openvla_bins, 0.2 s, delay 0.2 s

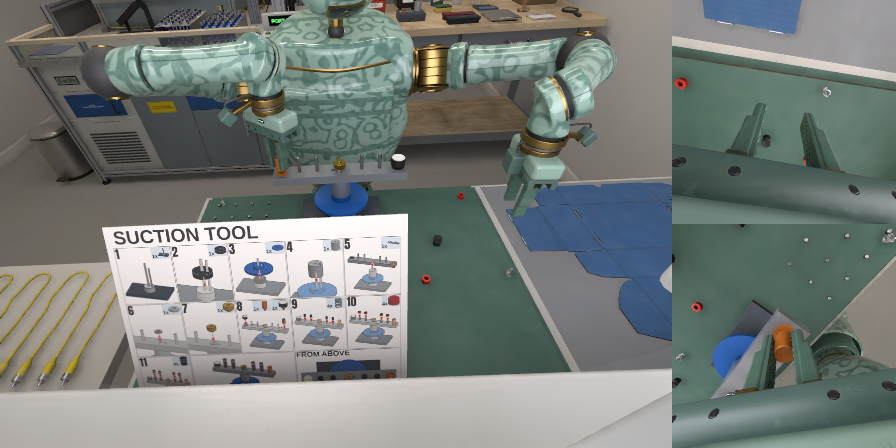R -125 -135 714, 5 73 68, -78 -40 48, 18. L 354 -43 641, 4 72 69, -6 69 -72, 39. Base. Camera 577, -5 -72 -70

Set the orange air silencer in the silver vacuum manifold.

128 128 128 133 189 187 0 128 128 128 128 128 128 90 128 128 128
